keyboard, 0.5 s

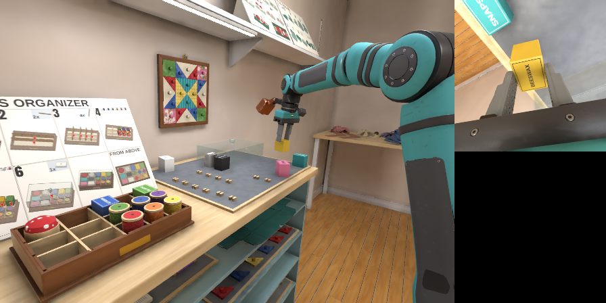R 247 168 1023, -8 99 12, -81 0 -58, 38. Camera 1136, 1 22 97, 100 -4 0

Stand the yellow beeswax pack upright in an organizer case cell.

> a69 r2 s76 q2 x5
